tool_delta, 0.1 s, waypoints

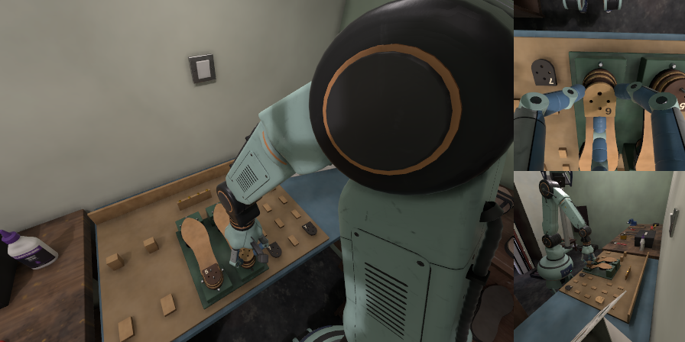R -32 585 292, 1 100 -1, -100 1 -4, 41, tips 0 -28 147, 25 14 146, -24 14 146. Base. Camera 676, 0 68 73, 100 0 0

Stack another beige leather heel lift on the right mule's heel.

R500500502500500500485t500507498i492494497m507495498 B500500500
